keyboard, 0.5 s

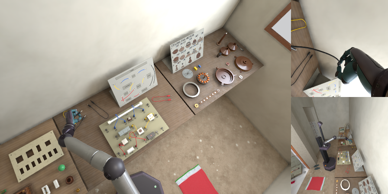R -356 1071 334, 48 60 64, -73 -13 67, 2, tips 17 34 106, 18 57 108, 7 45 63, -10 43 57, -22 42 52. Base. Camera 1323, 8 91 40, 100 -9 0

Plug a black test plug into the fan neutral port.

> r86 s4 i3 e3 j3 x1
